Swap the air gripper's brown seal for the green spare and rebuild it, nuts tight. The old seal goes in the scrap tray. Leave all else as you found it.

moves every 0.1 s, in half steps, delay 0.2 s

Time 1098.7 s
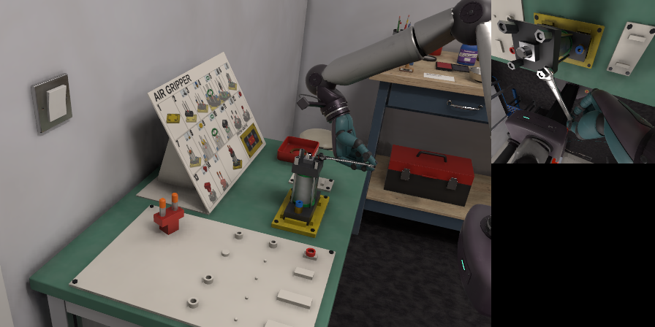C527 R580620482566515427486599508000t514542624i516554625m506546562r490543556l478542551e620539487

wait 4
R501498494500496500500
R500498498500492500500t503510496
R498498504500486500500
R497498508500482500500
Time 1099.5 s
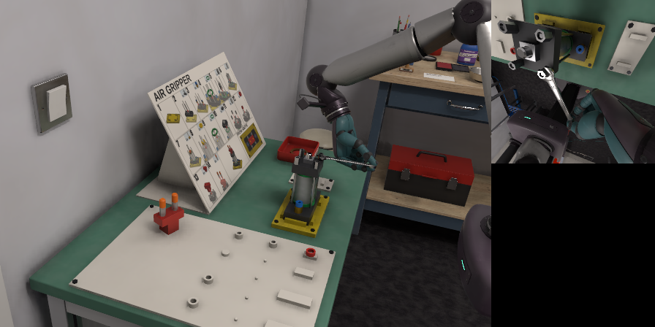C527 R580620482566515427486599507000t514542624i516554625m506546562r490543556l478542551e620539487

R497500510500482500500
R497500510500484500500
hold
hold
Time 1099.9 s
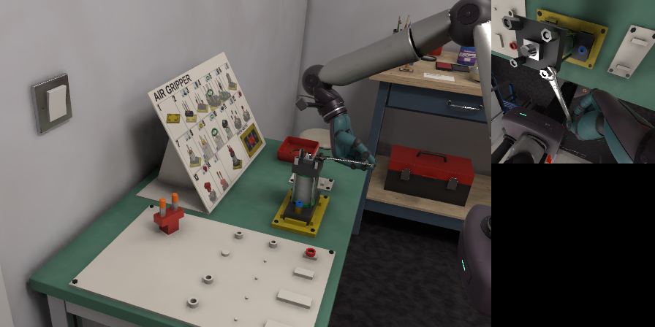C527 R580620484573515433485599506000t515541624i516554625m506546562r490543556l478542551e617541487

hold
hold
hold
R505496505
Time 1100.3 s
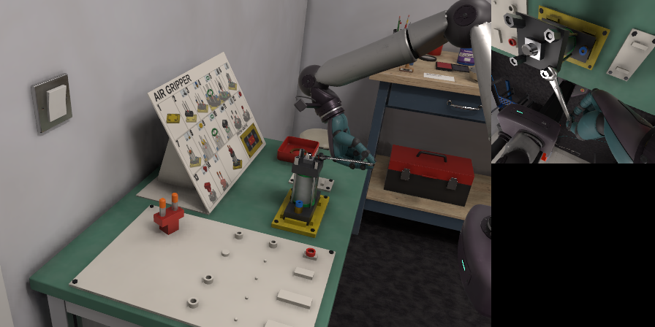C527 R580620484575515435485599505000t515541624i516554625m506546562r490543556l478542551e617541487

R511492507500500498500
R517490510t502510497i502490496
R519490509502500496500
R515492506
hold
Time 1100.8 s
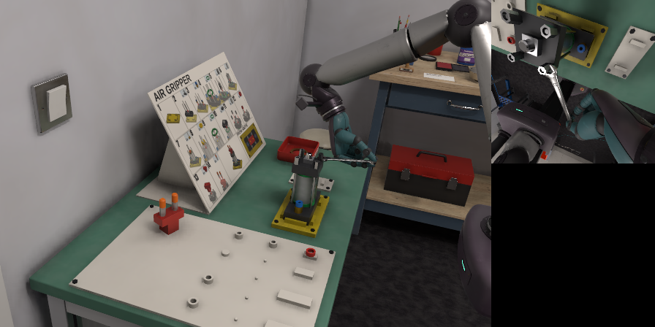C527 R582619486575514435486599506000t516541624i517554625m506546562r490543556l478542551e618540487

hold
R504498501
Rt501511496i502488495
hold
hold
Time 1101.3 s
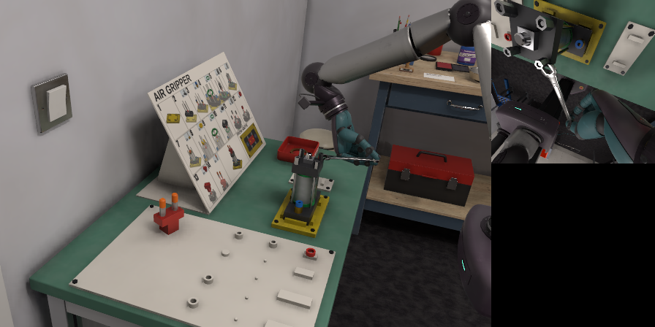C527 R583619487575514435487599506000t516541624i517554625m506546562r490543556l478542551e618540487

R504482499501500496500
R506468499503502492500
R505460495503506490500
R505464491503516490500
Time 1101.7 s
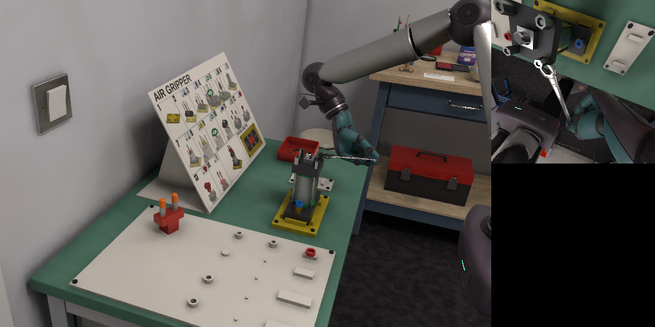C527 R583618487575513435488599507000t516541624i517554625m506546562r490543556l478542551e618539486

R502472482501530492500
R503482474501546494500e529482492
R502490468501560496500
R501494462500568498500
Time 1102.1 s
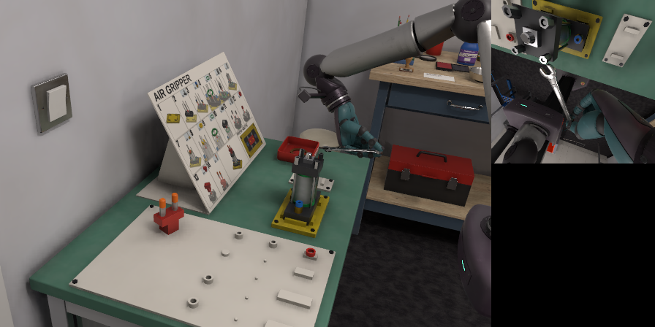C527 R583612485569510428494599509000t516541624i517554625m506546562r490543556l478542551e620537484

R501494458500574498500
R500494456498574498500
R502496456498576498500
R502496454500576498500
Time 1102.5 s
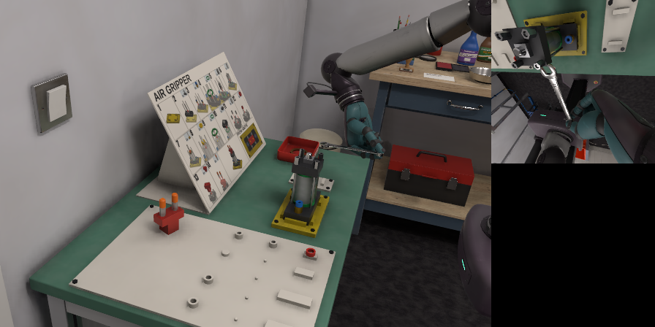C527 R582611478539510408499599510000t516541624i517554625m506546562r490543556l478542551e628531479

R502496454500576498500
R504496454500576498500
R505500460500576498500
R508506469500572498500
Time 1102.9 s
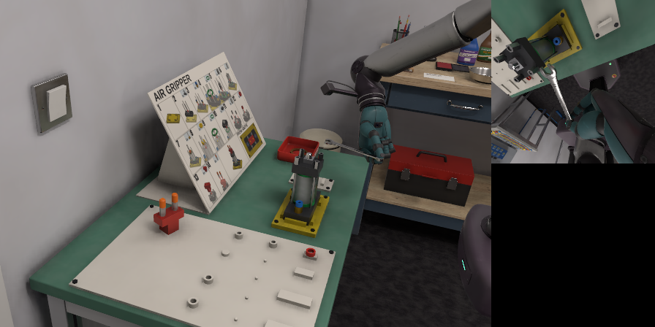C527 R580611470498509400505600509000t516541624i517554625m506546562r490543556l478542551e635524469

R517526492498560502500
R528550520495546505500e525504509
R539574557493526509500e523532574
R545592586493512511500e521558618
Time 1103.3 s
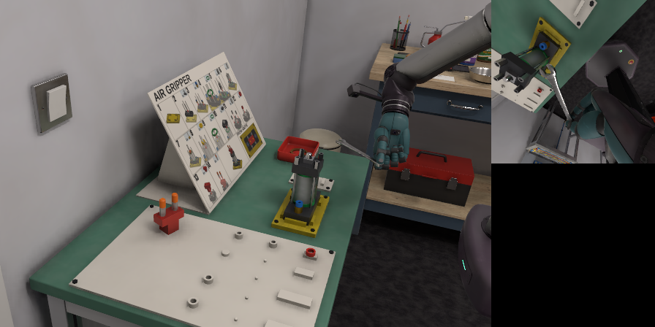C527 R580613466462508408508600506000t516541624i517554625m506546562r490543556l478542551e640520461

R544598594493502511500e517574631
R539596586495498509500e514578625
R524592562e507574604
R511586540
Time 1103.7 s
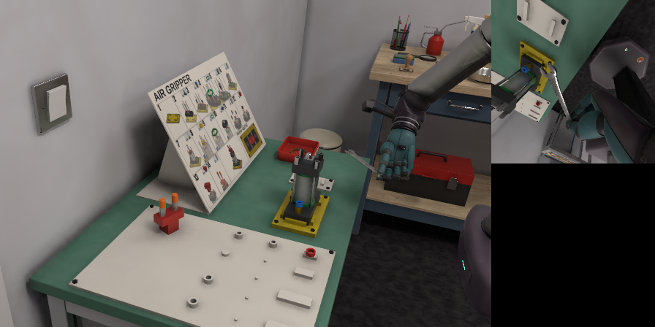C527 R586626479455502411502600501000t516541624i517554625m506546562r490543556l478542551e643530480

R499578522500500500500
R495562509500500500500
R494542503
hold
